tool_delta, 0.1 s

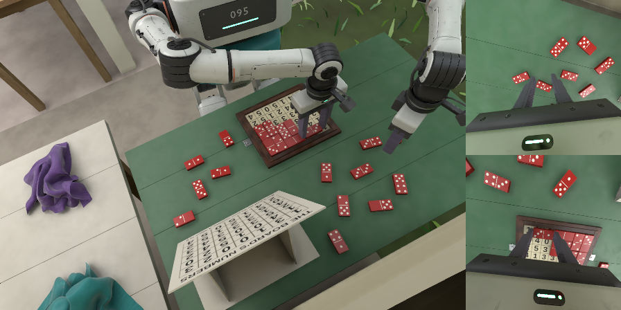R 138 757 477, 0 100 0, -90 0 -43, 54. L 329 722 399, 0 100 0, -67 0 -74, 41. Base. Camera 1574, -10 88 47, 99 12 0

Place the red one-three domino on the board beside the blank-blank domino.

R501501501500500500514 B500500500
